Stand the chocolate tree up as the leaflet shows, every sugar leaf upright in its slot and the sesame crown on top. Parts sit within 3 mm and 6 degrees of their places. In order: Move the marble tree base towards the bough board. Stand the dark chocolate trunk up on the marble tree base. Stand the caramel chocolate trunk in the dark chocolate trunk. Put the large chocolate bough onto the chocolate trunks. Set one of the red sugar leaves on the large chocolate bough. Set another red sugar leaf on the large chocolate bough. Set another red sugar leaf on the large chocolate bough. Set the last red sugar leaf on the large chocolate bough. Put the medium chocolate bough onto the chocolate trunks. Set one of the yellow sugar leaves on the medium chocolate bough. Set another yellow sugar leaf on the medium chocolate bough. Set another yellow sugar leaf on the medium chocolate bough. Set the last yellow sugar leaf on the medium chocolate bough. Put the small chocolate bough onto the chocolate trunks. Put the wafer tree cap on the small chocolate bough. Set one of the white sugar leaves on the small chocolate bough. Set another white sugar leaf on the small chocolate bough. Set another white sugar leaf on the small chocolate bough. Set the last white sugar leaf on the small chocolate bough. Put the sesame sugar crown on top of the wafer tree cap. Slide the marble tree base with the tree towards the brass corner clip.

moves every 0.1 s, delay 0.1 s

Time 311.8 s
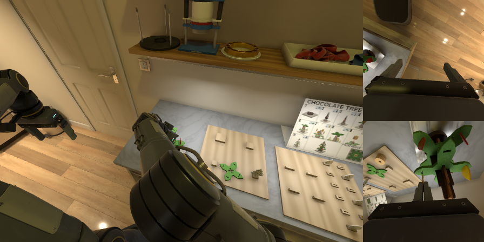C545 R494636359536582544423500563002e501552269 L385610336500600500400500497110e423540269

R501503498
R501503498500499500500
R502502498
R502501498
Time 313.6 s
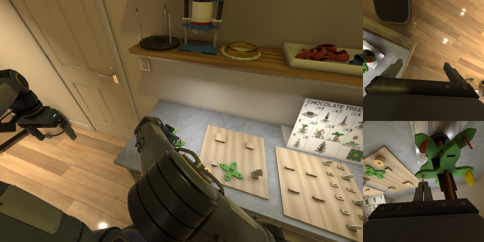C545 R495640359536582545422500562002e500553269 L385610336500600500400500497110e423540269

R501501499
R501501499
R501502499
hold
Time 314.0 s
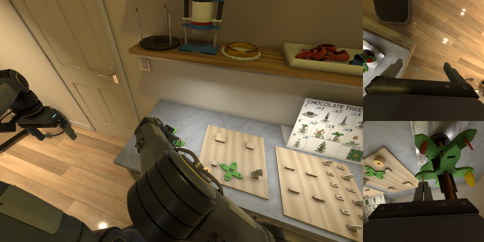C545 R495640359536582545422500562002e500553269 L385610336500600500400500497110e423540269

R501501498
hold
hold
hold
R501499499500500500515
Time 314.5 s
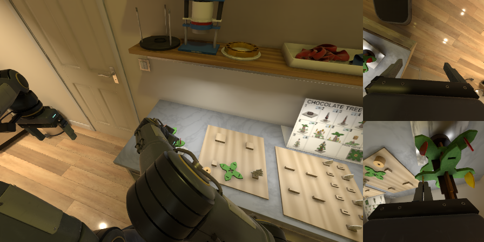C545 R495641358536582545422500562002e500554269 L385610336500600500400500497110e423540269

R501499499500500500512
hold
hold
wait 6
R501493499
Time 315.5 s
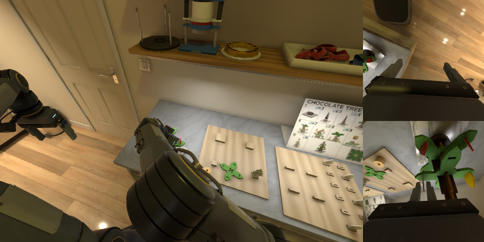C545 R495641358536582545422500562014e500554269 L385610336500600500400500497110e423540269

R501486499
R500477499
R502472498
R510475493
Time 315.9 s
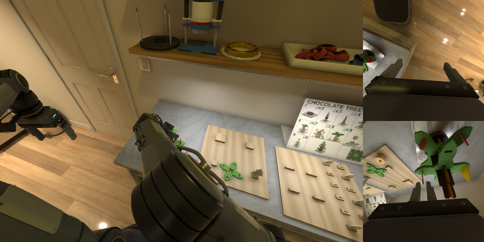C545 R495633358536582545422500562014e503551267 L385610336500600500400500497110e423540269

R518481488
R519489488
R513494492
R507497496
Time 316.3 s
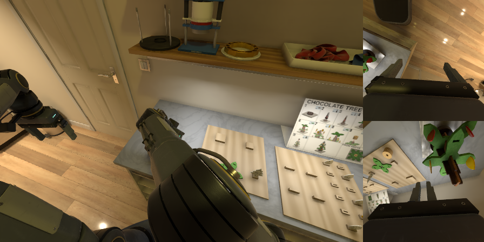C545 R501627355535582545422500562014e509546263 L385610337500600500400500497110e422540269

R503499498
hold
hold
R510500496500501500500
R520500492500503500500
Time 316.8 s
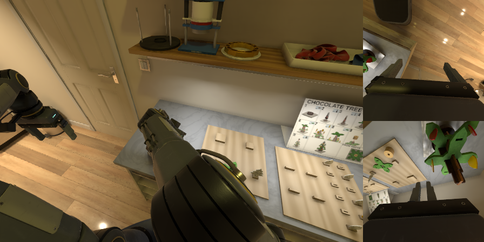C545 R502627354536582545422500562014e510545262 L385610336500600500400500497110e423540269

R532500487500506500500
R540500483500508500500
R545500481500509500500
R544500482500509500500
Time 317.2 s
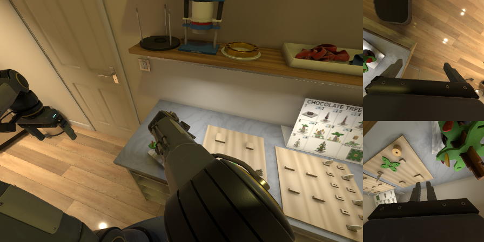C545 R516627349540582541428500569014e516542258 L385610336500600500400500497110e422540269

R545499482500509500500
R545500481500509500500
R546502481500509499500
R545504482500508499500
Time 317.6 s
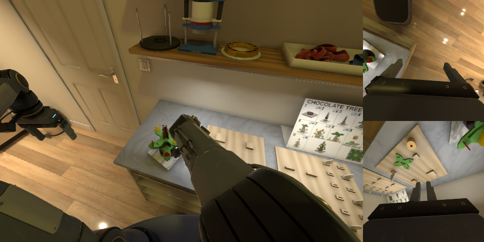C545 R534628341544582536438500578014e523539254 L385610337500600500400500497110e422540269

R545506484500508500500
R544507484500508500500
R546507484500509500500
R546506484500508500500
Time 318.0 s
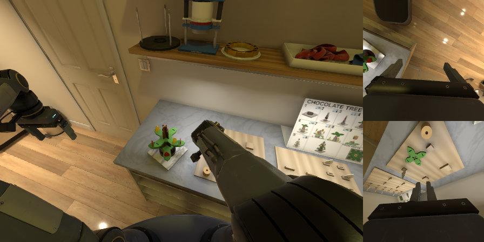C545 R553630335549582530447500585014e529537253 L384610337500600500400500497110e422540269

R545506484500508499500
R547507483500508499500
R547506483500508500500
R546506483500508500500
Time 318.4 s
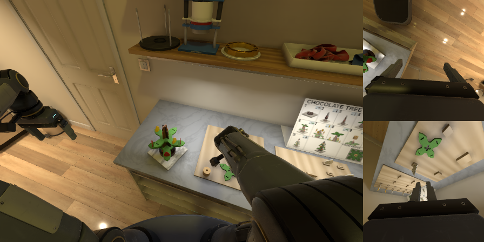C545 R572633329552582524458500591014e533536255 L384610337500600500400500497110e422540269

R546507483500508500500
R545508484500508499500
R545508484500508499500
R545507485500508499508e512498521
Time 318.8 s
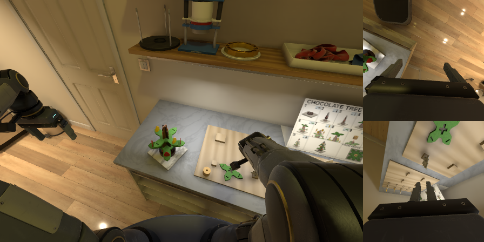C545 R592637322554582517468501595014e535535261 L384610337500600500400500497110e422540269

R546507485501508500500
R547508484501509500500
R544508484500508499500
R543508483500508499500
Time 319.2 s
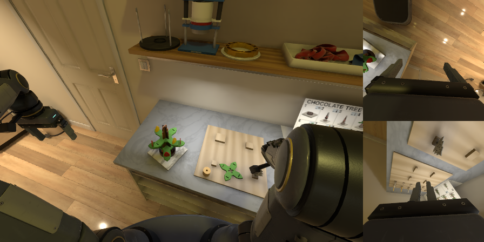C545 R611641316556582511481500598022e543535271 L384610337500600500400500497110e422540269

R542506484500508500500
R543505484500508500500e530502514
R544504484500508500500
R543505484500508500500
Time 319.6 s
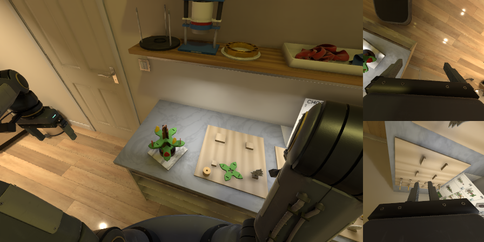C545 R627643310557582505491501600022e552536277 L384610336500600500400500497110e422540269

R543506484500508499500
R543506484501508499500
R543506485501507500500
R544506483500508500500
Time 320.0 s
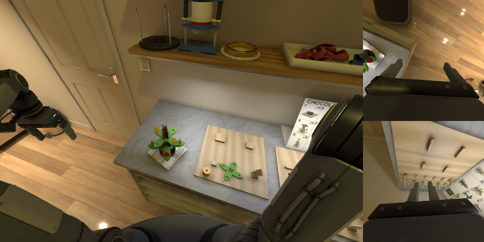C545 R645646304557582498502500600022e565538282 L384610337500600500400500497110e422540269

R544506482500508500500
R542505483500508500500
R542505483500508500500
R544507484500508500500
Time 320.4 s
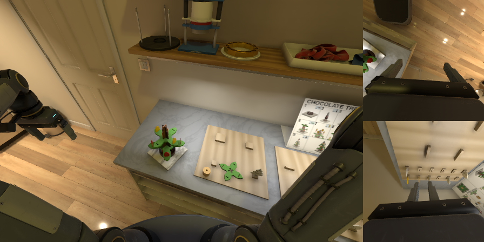C545 R663648297556582492514500599022e579543285 L384610337500600500400500497110e422540269

R544507484500508499500
R545507482500508499500
R544506483500508500500
R542508483501507500500
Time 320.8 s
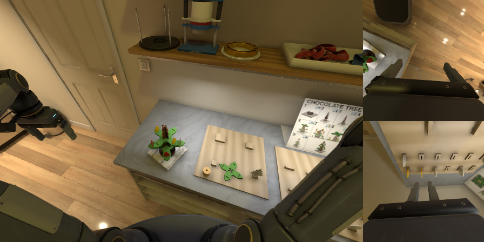C545 R685652290555582484527501596022e596553289 L384610337500600500400500497110e422540269

R532519488501505500500
R519530492
R510529497
R505520498500500499500
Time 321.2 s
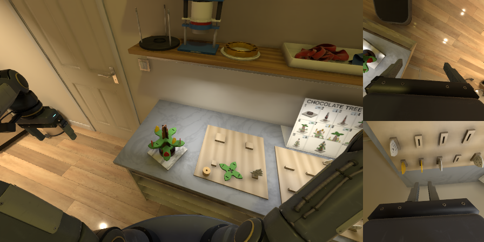C545 R697662286553583481533500594022e606564292 L384610337500600500400500497110e422540269

R501508499
hold
R499499499
hold
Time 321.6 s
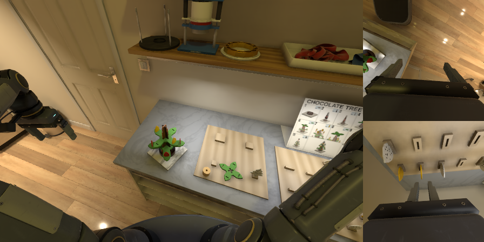C545 R698665286554582481533500594022e607565293 L384610337500600500400500497110e422540269

hold
hold
R498499500
hold
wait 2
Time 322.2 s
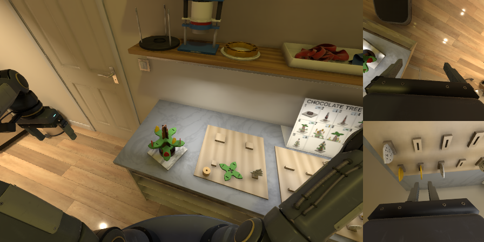C545 R697665286554582481533500594022e607565294 L384610337500600500400500497110e422540269

R499501499
R498503498
R498504498
R498504499
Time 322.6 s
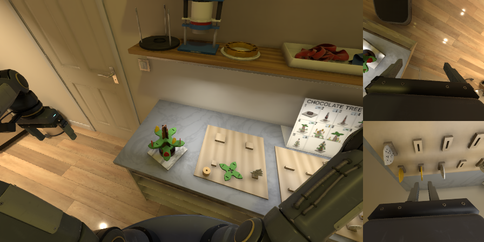C545 R697666286554582481533500594022e607566294 L384610337500600500400500497110e422540269

R498505499
R498505499
R498505498
R498505498
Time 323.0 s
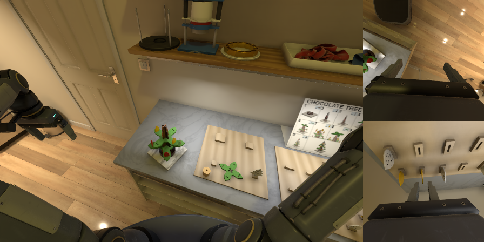C545 R696669286554582481533500594022e608567295 L384610337500600500400500497110e422540269

R499505498
R500505499
R500506499
R500505499
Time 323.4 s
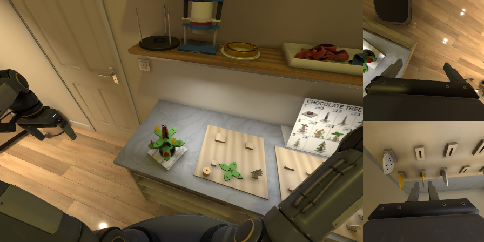C545 R696671286554582481533500594022e608568296 L384610337500600500400500497110e422540269

R500505499
R500505499
R499504499
hold
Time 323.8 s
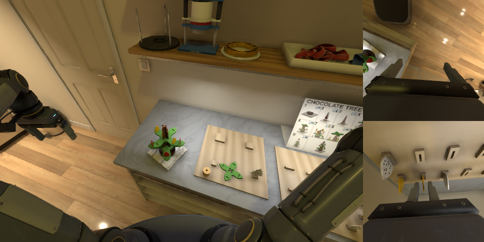C545 R696674286554582481533500594022e609570297 L384610337500600500400500497110e422540269

hold
hold
R500499500500500501497
R500499500500500501508
hold
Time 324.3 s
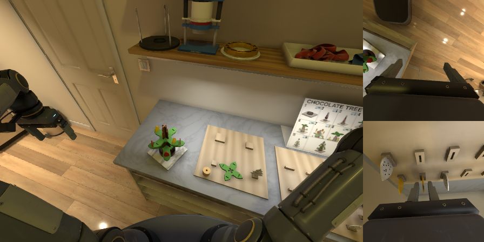C545 R696674286553583481533501594022e609570296 L384610336500600500400500497110e422540269

hold
R499500500500500499497
hold
hold
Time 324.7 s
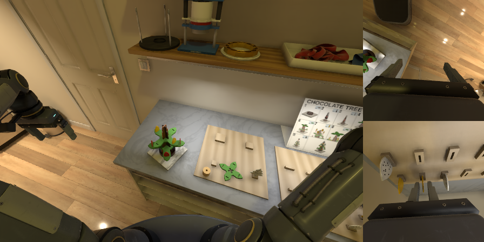C545 R696674286554582481533500594017e609570297 L384610337500600500400500497110e422540269

R500499498500500500497
hold
hold
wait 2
R499499499500500500497
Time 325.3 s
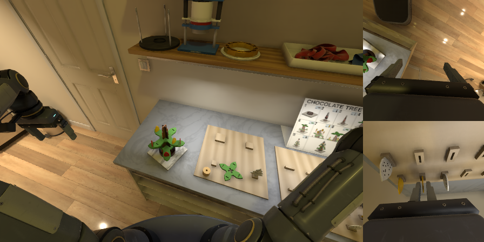C545 R696674286554582481533500594014e609570297 L384610336500600500400500497110e422540269

R499499499500500500496
R500499499500500500497
R500499499
R500499499500500500497
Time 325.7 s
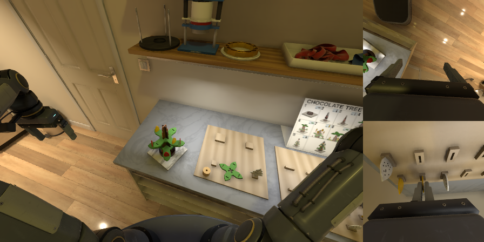C545 R696674286554582481533501594006e609570297 L384610337500600500400500497110e422540269

hold
hold
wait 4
R499497499
R499495499
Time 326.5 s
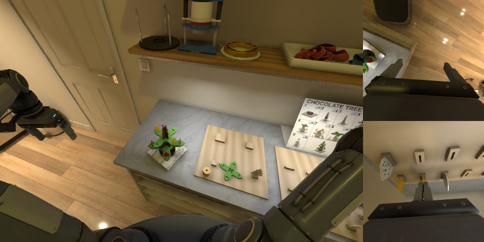C545 R696674286554582480533501594002e609570297 L384610337500600500400500497110e422540269

R499494499
R500494499
R500493499
R500493499
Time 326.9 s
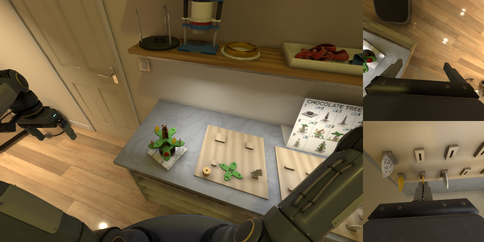C545 R696672286554582481533501594002e608569296 L384610337500600500400500497110e422540269

R499493499
R499494499
R500493499
R500494499
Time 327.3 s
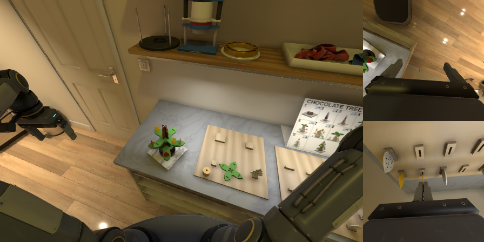C545 R696669286554582481533501594002e608567295 L384610337500600500400500497110e422540269

R499495499
hold
hold
hold
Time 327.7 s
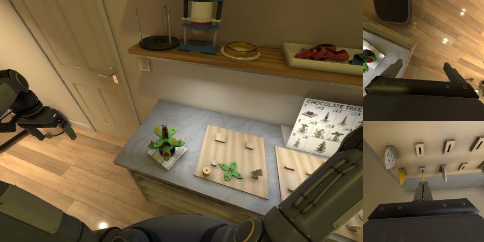C545 R696668286554582481533501594002e607566295 L384610337500600500400500497110e422540269

R496494505500499500500
R492488512500497500500
R488479522500494500500
R485474528500492500500
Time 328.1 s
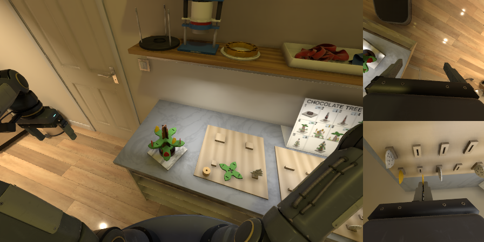C545 R694664290554582482530501595002e605564295 L384610337500600500400500497110e422540269

R482474530500491500500e481479493
R479478530500490500500
R473484530500489500500
R468492530500487500500
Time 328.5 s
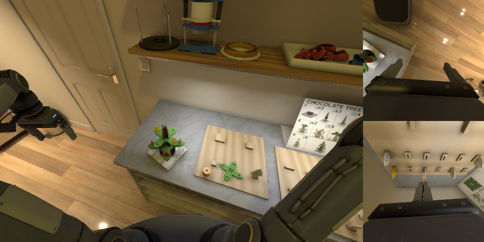C545 R686655303556582490516501599002e597556293 L384610336500600500400500497110e422540269

R466494530500487500500
R465494530500486500500
R465495530500486500500
R465496530501486501500
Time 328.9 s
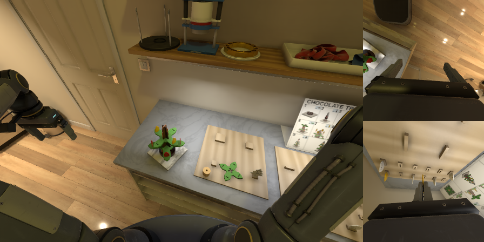C545 R669652317557582503494501600002e585549292 L384610336500600500400500497110e422540269

R465496529501486501500
R466496528500486500500
R465496530500486500500
R465496531500486500500
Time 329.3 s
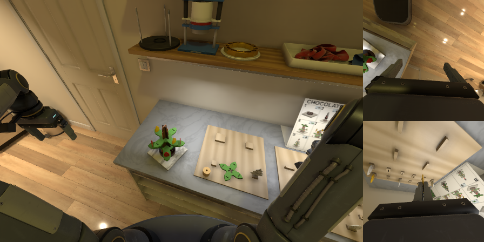C545 R654650330555582515473500596002e578545291 L384610336500600500400500497110e422540269

R466496531500486500500
R466496531500486500500
R466496532500486500500
R466495532500486500500
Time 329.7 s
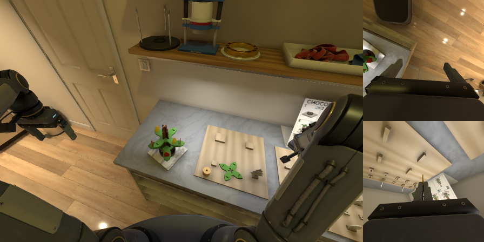C545 R640649344551582526454501589002e573543291 L384610336500600500400500497110e422540269

R465495530500486500500
R464494530501486501500
R464494529501486501500
R464494530500486500500
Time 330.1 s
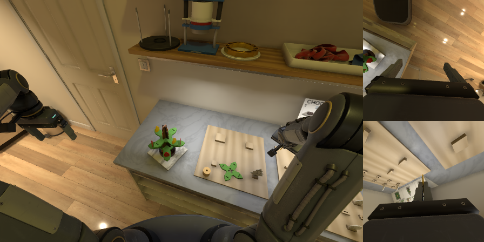C545 R625647357544582536437500578002e570542289 L384610336500600500400500497110e422540269

R464495528500486500500
R466495523500485500500
R466494517501484500500
R467494510501484500500
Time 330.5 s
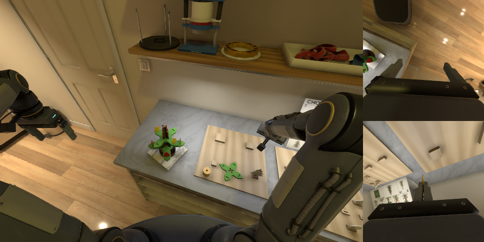C545 R612645367537582543423501564002e569542289 L384610336500600500400500497110e422540269

R466494508500483501500
R466493508500483501500
R467493507500483500500
R465494507500483500500
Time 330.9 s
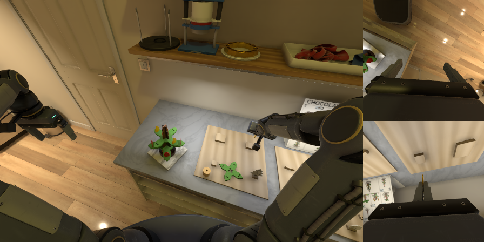C545 R597642371525582551410500543002e571541285 L384610336500600500400500497110e422540269

R464495506500483500500
R465495505500483500500
R466495505501483500500
R467495505500483501500
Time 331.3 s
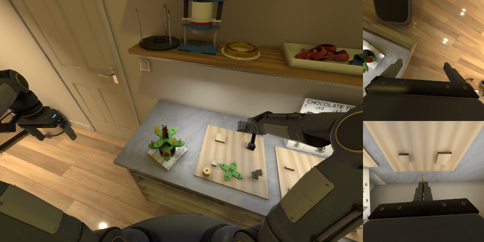C545 R580640374510582557401501516002e575540282 L384610336500600500400500497110e422540269

R467495505500483501500
R466494506500483500500
R465494506500483500500
R464494506500483501500
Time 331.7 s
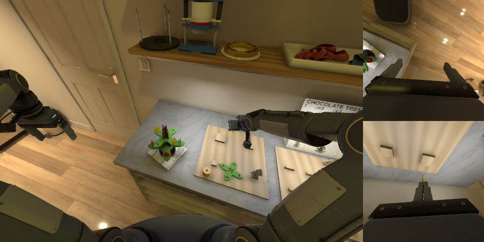C545 R566638377496582557400501491002e579542282 L384610336500600500400500497110e422540269

R466495506500483501500
R466495506500483500500
R464494504501484500500
R461493502501484500500
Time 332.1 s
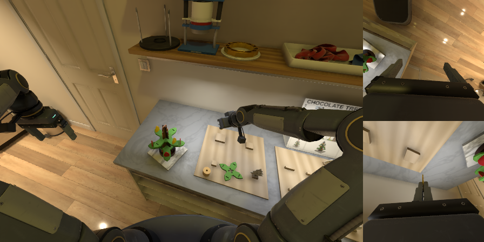C545 R550636380482582554406500467002e581544285 L384610336500600500400500497110e422540269

R458492499500483500500
R457491497500483501500
R455491496500483501500
R457491497500484500500
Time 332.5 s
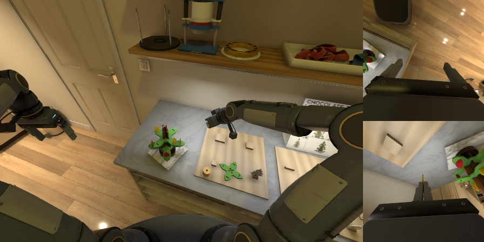C545 R532632379468582548417500445002e581545290 L384610336500600500400500497110e422540269

R473494497500490500500
R491497498
hold
hold
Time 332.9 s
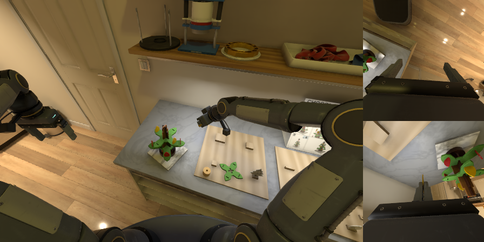C545 R525631379464582545422500437002e580546292 L384610336500600500400500497110e422540269

hold
hold
hold
R501500499
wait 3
R482496497500493500500
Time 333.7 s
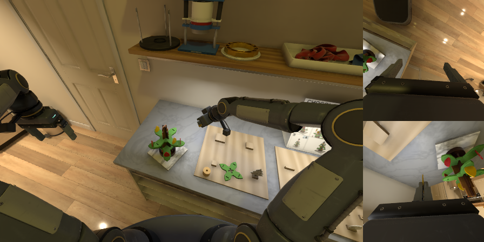C545 R525631379464582545422500438002e580546292 L384610336500600500400500497110e422540269

R462492496500487500500
R454491497500486500500
R454493499500488500500
R456496502
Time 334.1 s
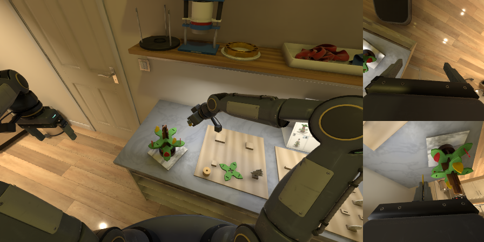C545 R508628378457582537435500424002e576549298 L384610336500600500400500497110e422540269

R457500505
R465509506
R476516505501500500500
R489517502
